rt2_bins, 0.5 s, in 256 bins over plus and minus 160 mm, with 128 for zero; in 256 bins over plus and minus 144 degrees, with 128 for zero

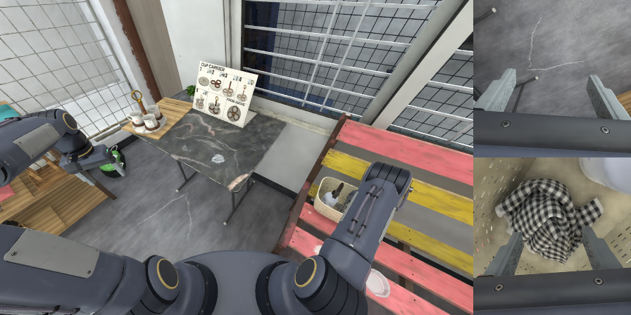R 407 -619 73, 0 0 -100, 99 17 0, 70. L 372 456 437, 0 0 -100, -42 91 0, 84. Base. Head 0 48. Camera 51 -1 898, 67 0 -75, 0 -100 0

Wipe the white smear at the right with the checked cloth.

0 127 129 102 128 128 128 94 128 128 128 128 128 128 61 128 128 128 128 128
